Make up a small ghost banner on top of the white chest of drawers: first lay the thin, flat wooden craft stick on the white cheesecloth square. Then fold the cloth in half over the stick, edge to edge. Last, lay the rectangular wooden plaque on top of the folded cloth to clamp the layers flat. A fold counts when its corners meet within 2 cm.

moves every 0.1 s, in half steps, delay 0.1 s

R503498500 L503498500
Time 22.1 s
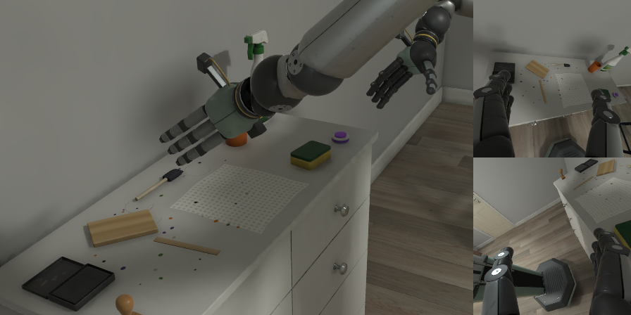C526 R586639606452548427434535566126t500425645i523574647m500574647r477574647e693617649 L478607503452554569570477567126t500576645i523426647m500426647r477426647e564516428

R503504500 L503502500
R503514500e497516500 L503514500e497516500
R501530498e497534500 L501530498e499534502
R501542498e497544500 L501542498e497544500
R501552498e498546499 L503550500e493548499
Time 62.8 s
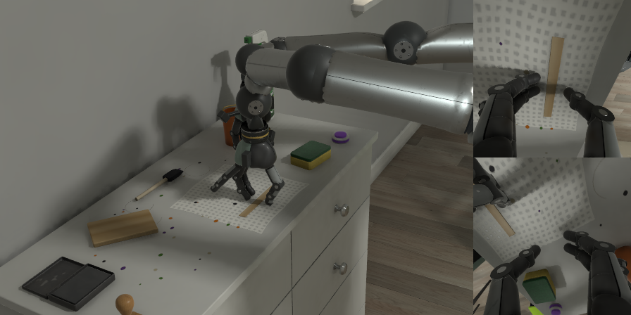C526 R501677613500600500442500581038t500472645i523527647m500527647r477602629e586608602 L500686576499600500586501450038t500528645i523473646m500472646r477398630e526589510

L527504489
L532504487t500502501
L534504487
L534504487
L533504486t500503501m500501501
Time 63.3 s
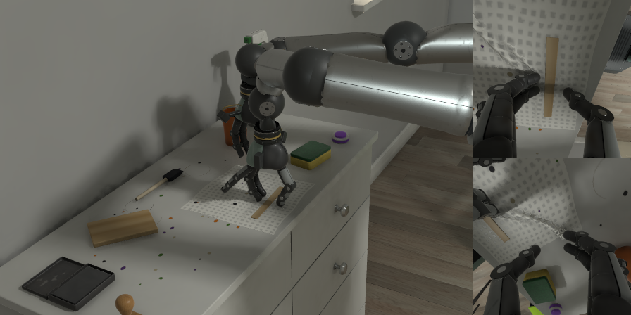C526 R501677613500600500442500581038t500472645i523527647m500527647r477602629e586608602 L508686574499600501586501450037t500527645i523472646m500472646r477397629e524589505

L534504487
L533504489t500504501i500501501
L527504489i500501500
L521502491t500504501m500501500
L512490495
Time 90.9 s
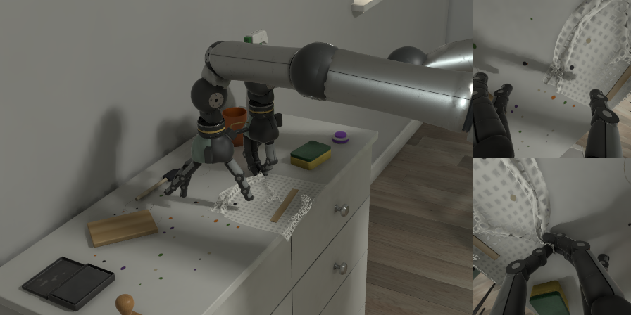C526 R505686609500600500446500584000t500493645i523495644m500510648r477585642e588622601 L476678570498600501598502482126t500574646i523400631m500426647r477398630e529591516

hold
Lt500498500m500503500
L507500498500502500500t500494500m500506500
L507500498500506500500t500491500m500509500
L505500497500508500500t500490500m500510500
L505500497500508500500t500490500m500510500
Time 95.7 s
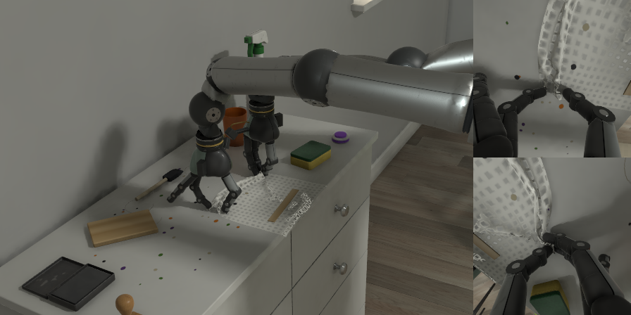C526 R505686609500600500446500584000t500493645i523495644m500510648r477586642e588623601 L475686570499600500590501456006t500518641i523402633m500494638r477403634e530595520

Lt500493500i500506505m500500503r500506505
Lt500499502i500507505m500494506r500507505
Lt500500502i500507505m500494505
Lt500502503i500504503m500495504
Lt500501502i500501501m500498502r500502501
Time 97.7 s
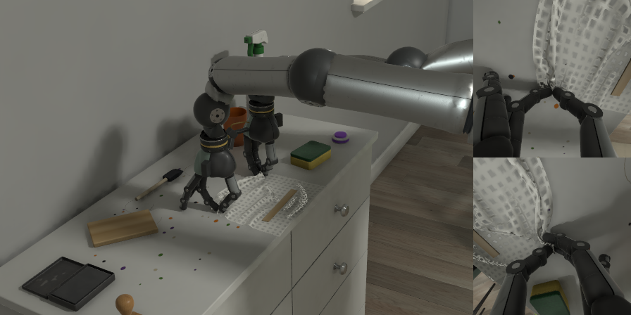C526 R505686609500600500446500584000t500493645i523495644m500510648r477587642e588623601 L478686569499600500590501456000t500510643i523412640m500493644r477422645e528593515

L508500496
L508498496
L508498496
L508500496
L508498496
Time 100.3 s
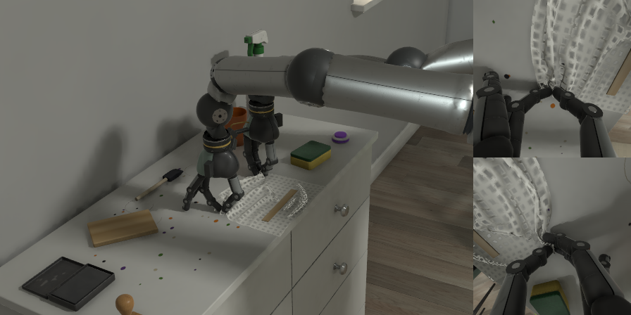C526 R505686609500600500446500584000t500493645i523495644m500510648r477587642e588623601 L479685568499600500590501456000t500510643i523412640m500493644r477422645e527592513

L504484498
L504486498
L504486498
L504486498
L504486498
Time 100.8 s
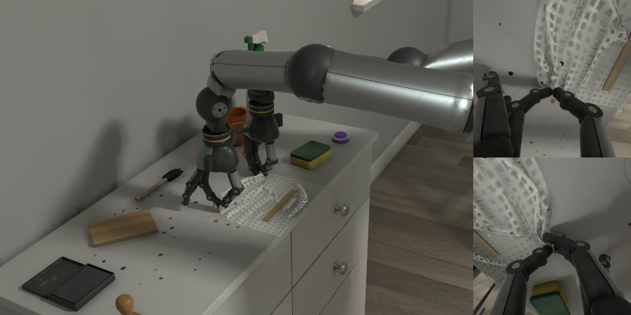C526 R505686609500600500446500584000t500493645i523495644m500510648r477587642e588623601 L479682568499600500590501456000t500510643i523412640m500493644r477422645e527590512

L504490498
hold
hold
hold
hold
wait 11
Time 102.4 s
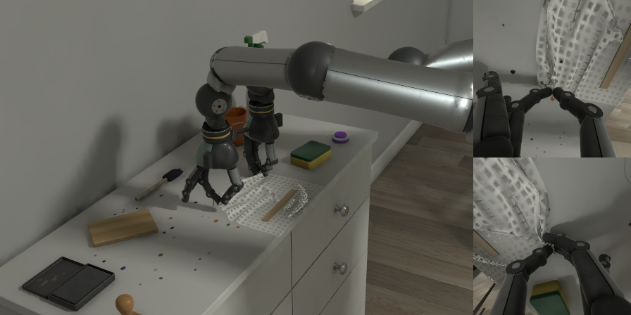C526 R505686609500600500446500584000t500493645i523495644m500510648r477587642e588623601 L479681568499600500590501456000t500510643i523412640m500493644r477422645e527589512

hold
hold
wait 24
R506496500502500504500 L503498500503502503500
R503492500505500510500 L502498501505502507500
R503490500506500515500 L500498500508500509500
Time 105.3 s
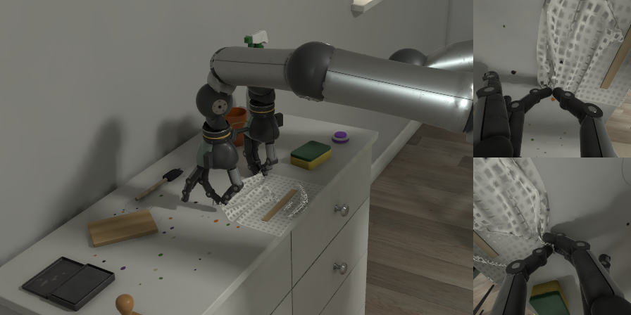C526 R504686609497600502446497584000t500493645i523495644m500510648r477587642e588625601 L479681569497600502589504455000t500510643i523412640m500493644r477422645e526589509

R502486501508500522500 L497498503511500512500
R499486504511500525500 L493498502513500516500
R497486503511500525500 L493496505516500519500
R496486505509500526500e530558502 L489496507517500520500
R495488503509500526500 L488496508516500519500
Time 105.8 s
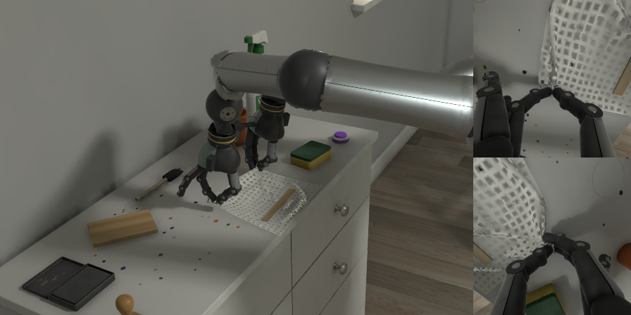C526 R502682610474596510449477583000t500493645i523495644m500510648r477587642e595641599 L476680570482597515587522457000t500510643i523412640m500493644r477422645e522588496

R493490505511500525500 L489494509514500517500
R495492506509500523500 L491494508514500514500
R496492505506500518500 L493496505509500511500
R499494502504500511500 L497498503506500508500
R502496501502500507500
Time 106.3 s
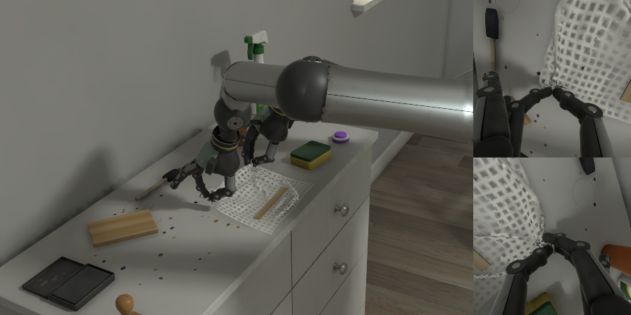C526 R499681612458589518455462581000t500493645i523495644m500510648r477587642e602650604 L472680572471593524584537460000t500510643i523412640m500493644r477422645e520589488

hold
hold
hold
hold
hold
R502496501 L500498500
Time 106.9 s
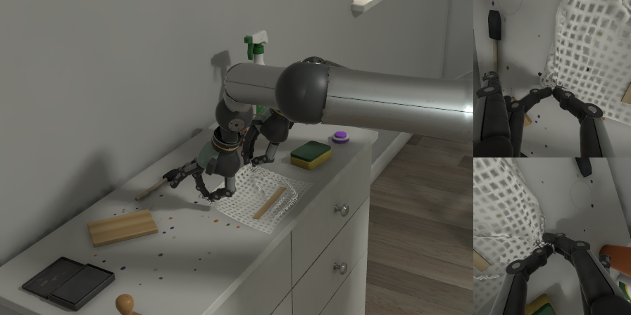C526 R499681612456588518455462581000t500493645i523495644m500510648r477587642e603651605 L472680572471592525584537460000t500510643i523412640m500493644r477422645e520589488

hold
hold
hold
hold
hold
hold
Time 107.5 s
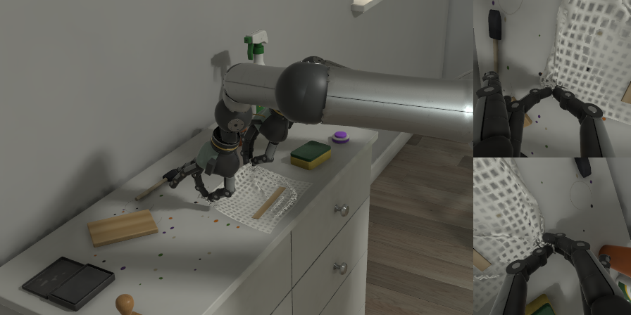C526 R499680612456588518455462581000t500493645i523495644m500510648r477587642e602650605 L472680572471592525584537460000t500510643i523412640m500493644r477422645e520589488

hold
hold
hold
hold
hold
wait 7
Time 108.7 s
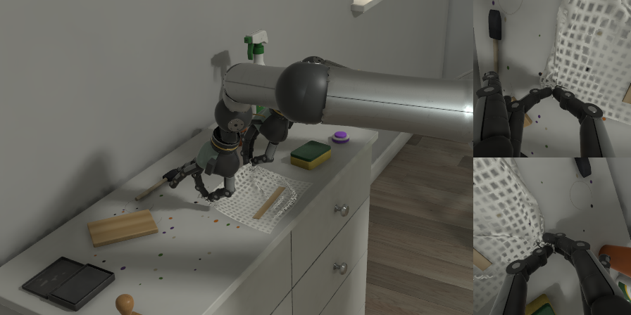C526 R499681612456588518455462581000t500493645i523495644m500510648r477587642e602650605 L472680572471592525584537460000t500510643i523412640m500493644r477422645e520589488

hold
hold
hold
hold
hold
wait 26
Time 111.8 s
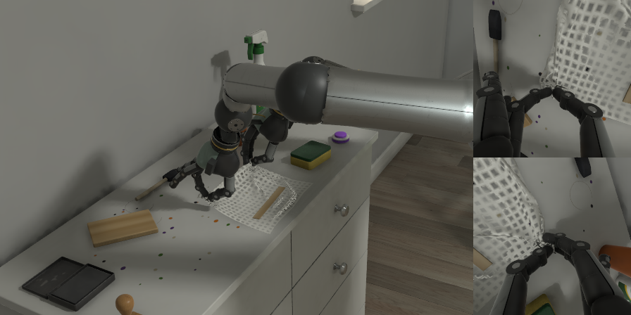C526 R499681612456588518455462581000t500493645i523495644m500510648r477587642e602650605 L472680572471592525584537460000t500510643i523412640m500493644r477422645e520589488

hold
hold
hold
R507494498500498503500 L507494498503500503500
R511490496499498507500 L512490495506500505500
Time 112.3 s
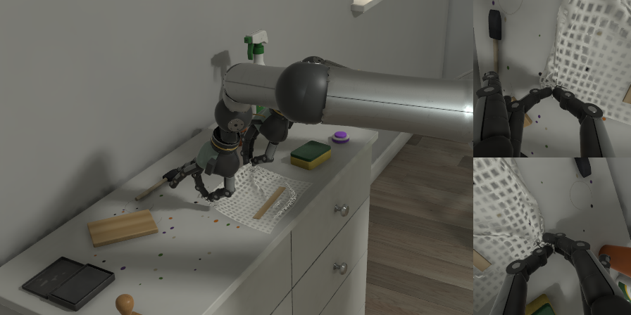C526 R499680612456588518455461580000t500493645i523495644m500510648r477587642e603651605 L472680572470592526584538461000t500510643i523412640m500493644r477422645e520589487

R519484493498498512500 L517482489512500508500
R525478489497498516500 L524478484517500511500e498496441
R529478485496498520500 L530478480521502512500e501498428
R533480483496496523500 L534478479522502514500
R535484483493496523500 L536484476522502514500
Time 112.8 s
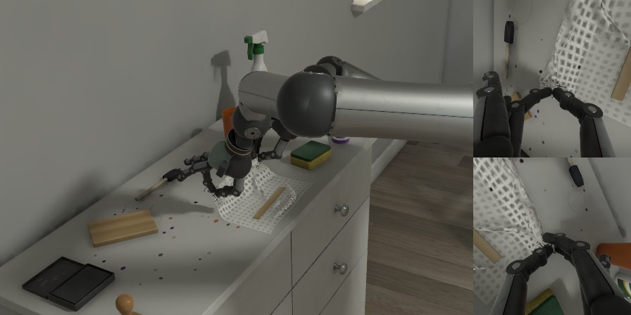C526 R504676609444581515459457581000t500493645i523495644m500510648r477587642e609658604 L477675568462584538579551466000t500510643i523412640m500493644r477422645e520588474

R537488481492496522500e554536520 L538490474522502511500
R538498483492496519500e560534525 L539498473522504508500
R538504483493496518500e563532525 L538504474520504507500
R537510481493496515500e563528525 L536510476518502507500
R533514483492496512500 L535512477516502506500
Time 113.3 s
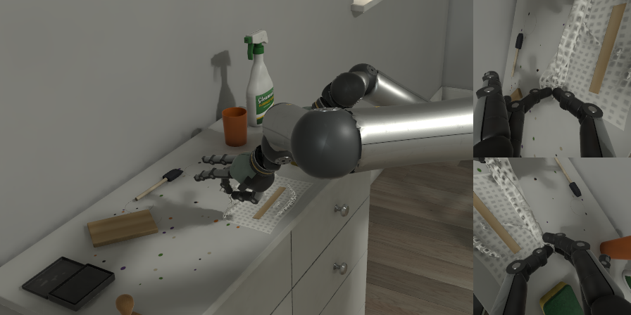C526 R513675604429570508465455582000t500493645i523495644m500510648r477587642e625670608 L487674561456572554574563476000t500510643i523412640m500493644r477422645e523593452

R529518485494496510500 L531516479512502505500
R526520485496498507500 L527520481510502503500
R522522490498498506500 L523522485
R518522491497498503500 L520522486504500501500
R515518494497500503500 L518518491504500501500
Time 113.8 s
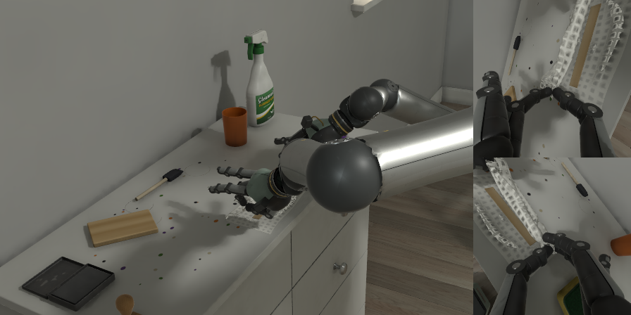C526 R520681599424565503466456583000t500493645i523495644m500510648r477587642e641675613 L494680556455565561571568481000t500510643i523412640m500493644r477422645e527601440

R512514495 L514516493
R510510498 L510510495
R507506498 L507506498
hold
hold
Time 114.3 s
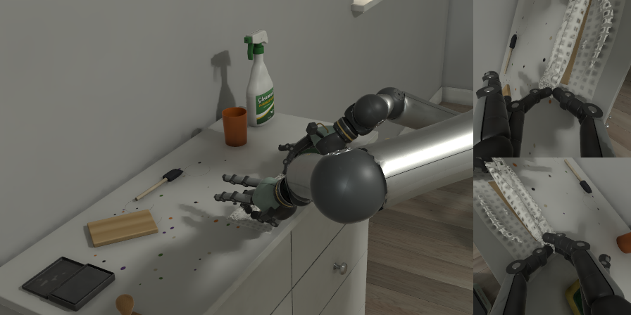C526 R521684598423564503467456583000t500493645i523495644m500510648r477587642e645676614 L496683555454564562571568482000t500510643i523412640m500493644r477422645e528603439

hold
hold
hold
hold
hold
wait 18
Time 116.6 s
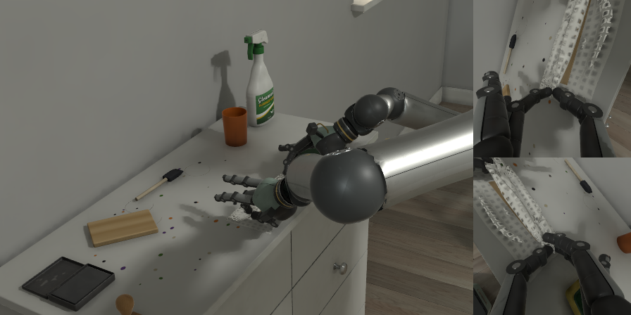C526 R521684598423564503467456583000t500493645i523495644m500510648r477587642e645676614 L496683555454564562571568482000t500510643i523412640m500493644r477422645e528603439

hold
hold
hold
hold
hold
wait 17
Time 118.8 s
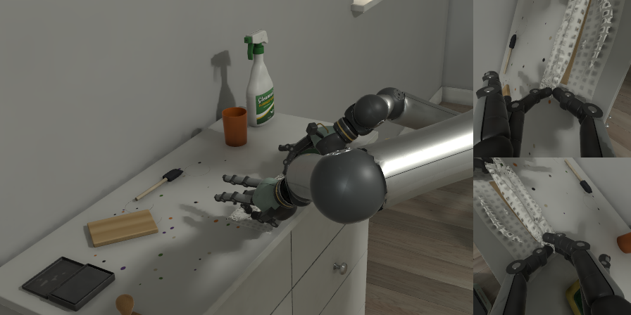C526 R521684598423564503467456583000t500493645i523495644m500510648r477587642e645676614 L496683555454564562571568482000t500510643i523412640m500493644r477422645e528603439

hold
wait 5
R502498501r500503498
R502496504t500503498i500504502m500493497r500504497 L500496500t500499500i500498499m500502499r500497498
R499494507t500491500i500518504m500505499r500508494 L496492502t500510502i500496497m500491502r500487493
R498494509t500478500i500529503m500517499r500514489 L495490503t500520502i500489492m500480502r500486492
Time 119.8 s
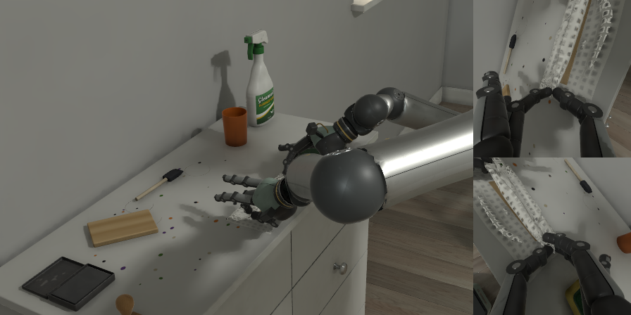C526 R521683599423564503467456583000t500493645i523497645m500510648r477587641e644676614 L495683555454564562571568482000t500510643i523411640m500493644r477421644e528603439

R498492512t500475500i500530501m500521499r500513490 L495490503t500522502i500491493m500478502r500483489
R498492512t500481500i500522500r500511491 L492490504i500492494m500484501r500486490
R497492510r500506495 L492488504i500494495r500490492
R495492512i500505500r500507494 L493490505r500495495e495492509
R498494512r500504496 L493490505e495492509
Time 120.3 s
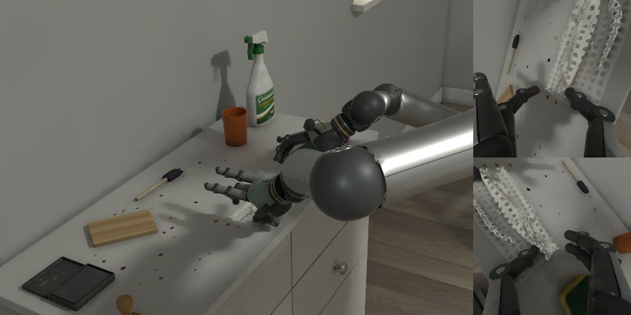C526 R520682602423564503467456583044t500468645i523530647m500530646r477598633e642675614 L493680556454564562571568482044t500532645i523399631m500470646r477399631e528601440

R499496510r500503497 L495492503e496494507
R499496507 L496492502r500499500
R502496504 Lr500500501
R503496503 L501496498r500500501
R509494502 L504494495
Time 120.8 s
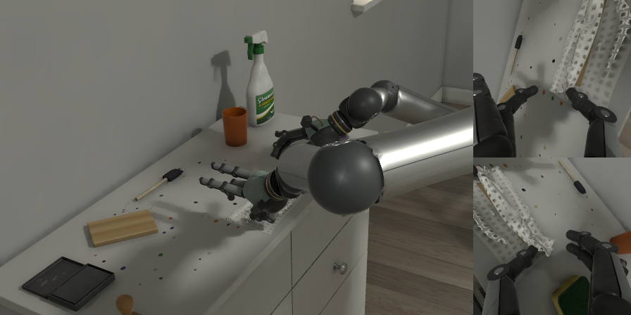C526 R519681604423564503467456583046t500467645i523531647m500531646r477602629e642675615 L491679556454564562571568482046t500533645i523398629m500469647r477397629e527600440

R513490500 L508490491
R518486500 L509484486r500499499
R521480502 L510478485r500498498
R521474502 L510474482
R520470504e481496497 L509470484
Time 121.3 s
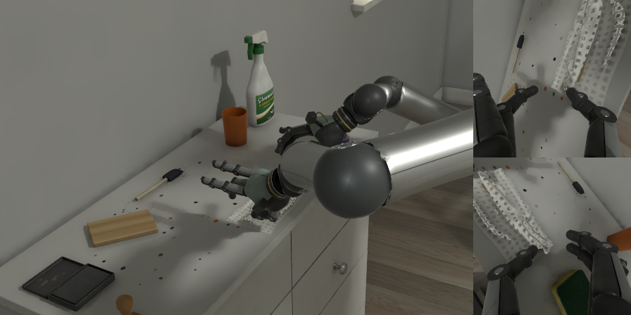C526 R523678604423564503467456583046t500467645i523531647m500531646r477602629e642675613 L493676553454564562571568482046t500533645i523398629m500469647r477399631e530599435

R516468503 L506468487
R513472503 L505470491
R509478502 L504478493
R507486501 L505486497
R504492501 L503492500
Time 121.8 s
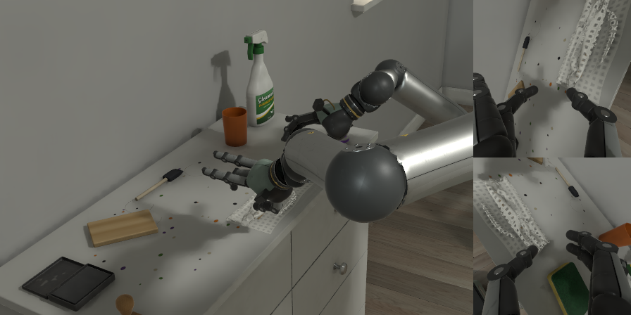C526 R526671604423564503467456583046t500467645i523531647m500531646r477602629e638674612 L493669550454564562571568482046t500533645i523398629m500469647r477399631e532598432

hold
hold
hold
hold
hold
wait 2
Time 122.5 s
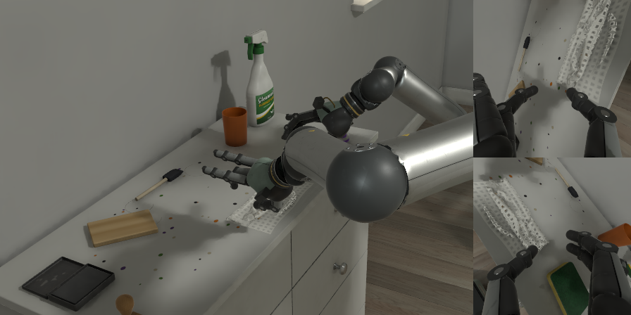C526 R526671604423564503467456583046t500467645i523531647m500531646r477602629e637674612 L493668550454564562571568482046t500533645i523398629m500469647r477399631e532598431

hold
hold
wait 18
Lt500498500i500501501r500499499
Lt500485503i500516512m500505502r500513510
Lt500463502i500546525m500509506r500543523
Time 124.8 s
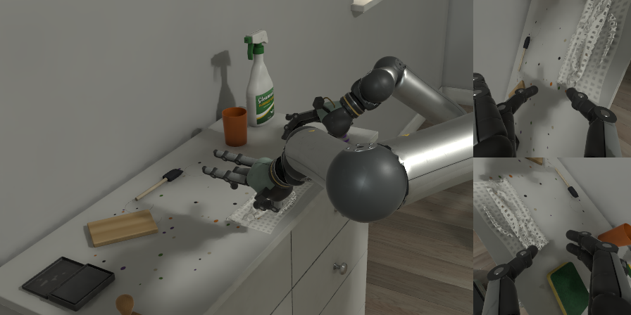C526 R526671604423564503467456583046t500467645i523531647m500531646r477602629e637674612 L493668550454564562571568482042t500530646i523401633m500470647r477402634e532598431

Lt500445493i500574525m500518508r500570524
Lt500441482i500571514m500517506r500565515
Lt500456481m500513502r500542503
Lt500473485m500509500r500522499
Lt500484490i500511498m500514499r500506499
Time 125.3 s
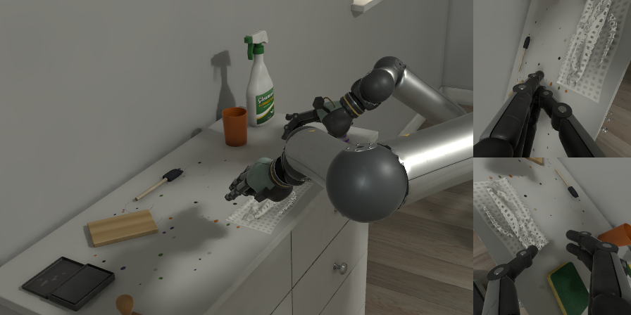C526 R526671604423564503467456583046t500467645i523531647m500531646r477602629e637674612 L493669550454564562571568482000t500480643i523483657m500470657r477483657e532598431

Lt500490494i500511495m500522494r500510495
Lt500503499i500510482m500527480r500508483
Lt500513502i500503464m500526461r500507463
Lt500521503i500495459m500518458r500493457
Lt500519503i500490473m500521462r500490474
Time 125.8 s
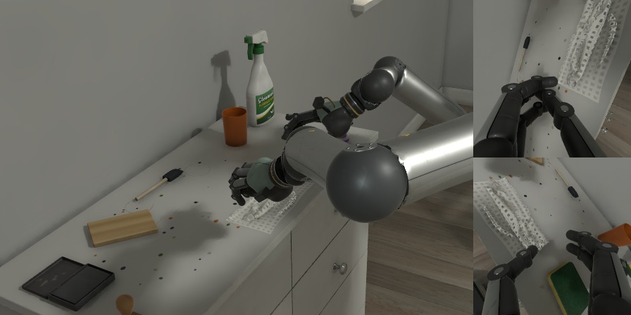C526 R526671604423564503467456583046t500467645i523531647m500531646r477602629e637674612 L493669550454564562571568482000t500487643i523497621m500475636r477498621e532598431

Lt500512502m500513476
Lt500505500i500496497r500496497
Lt500503500m500498496r500498496
Rt500502500m500500501r500499501 Lm500500496
Rt500512503i500497503m500495502r500490508 Li500500499
Rt500534502i500488507m500490506r500452526
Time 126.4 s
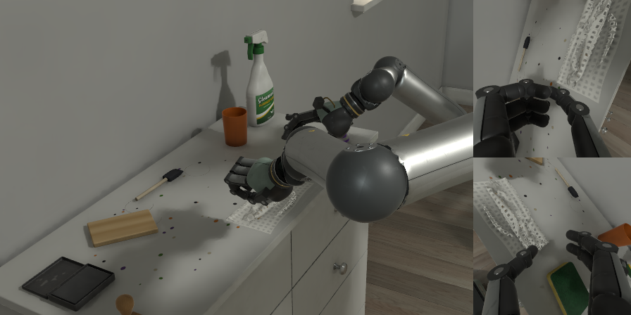C526 R526671604423564503467456583045t500468645i523531647m500531647r477602630e637674612 L493668550454564562571568482000t500499645i523489609m500489609r477489608e532598431

Rt500554495i500482508m500482508r500423526
Rt500561483i500481505m500483506r500426516
Rt500546481m500488502
Rt500527485m500492500
Rt500518488i500495499r500489499
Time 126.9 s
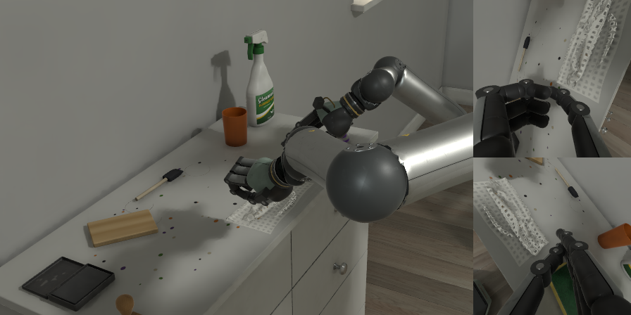C526 R526671604423564503467456583000t500519644i523512656m500529657r477519657e637674612 L493668550454564562571568482000t500500645i523489608m500489609r477489608e532598431

Rt500511493i500495495m500476493r500489495
Rt500499498i500494481m500472479r500489481
Rt500487501i500497464m500474461r500497463
Rt500482501i500505460m500480454r500506459
Ri500510476m500482464r500510473
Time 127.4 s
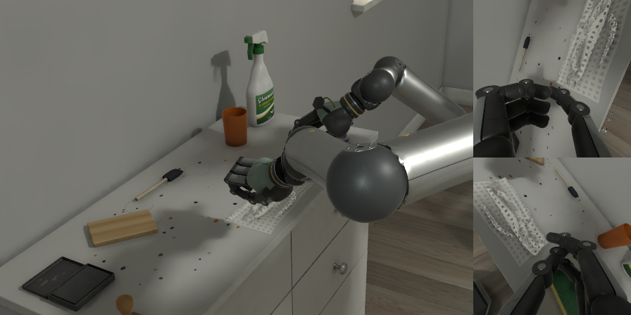C526 R526671604423564503467456583000t500519640i523500627m500529644r477501628e637674612 L493668550454564562571568482000t500500645i523489608m500489609r477489608e532598431

Rm500485472
Rt500493501i500505498m500499491r500504497
Rt500496501i500503497m500501496
Ri500502497m500500498r500501499 Lt500511502
hold
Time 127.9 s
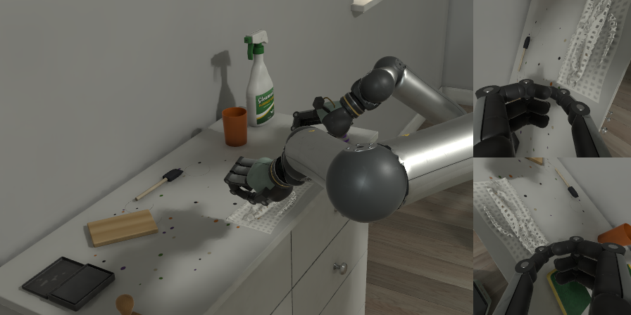C526 R526671604423564503467456583000t500501645i523510610m500511609r477511609e637674612 L493668550454564562571568482000t500500645i523489608m500489609r477489608e532598431

Lt500511501
Lt500511501
Lt500511500
Lt500511500
Lt500511500
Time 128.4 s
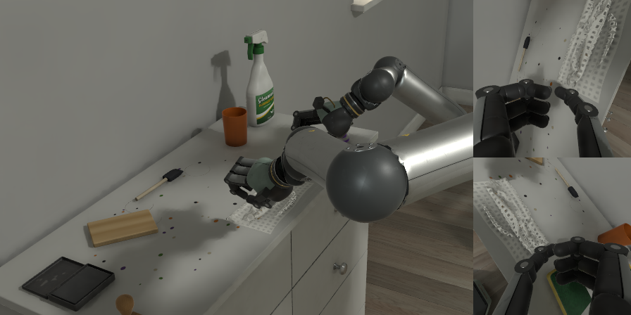C526 R526671604423564503467456583000t500500645i523511608m500511608r477511608e637674612 L493668550454564562571568482010t500516647i523489608m500489609r477489608e532598431

Lt500511499
Lt500511499
Lt500511499
Lt500511498
Lt500509498
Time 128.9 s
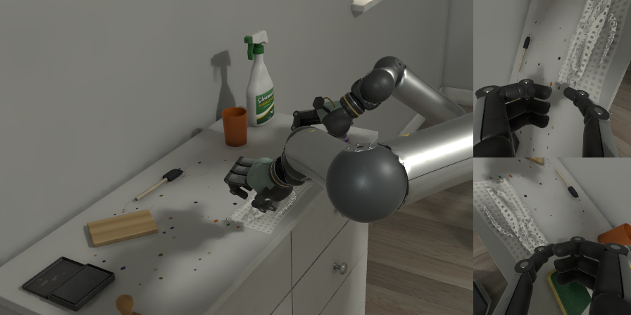C526 R526671604423564503467456583000t500500645i523511608m500511608r477511608e637674612 L493668550454564562571568482025t500532646i523489608m500489609r477489608e532598431

hold
Lt500502498m500506502
Lt500499498
Lm500504503
Lt500497498m500501504
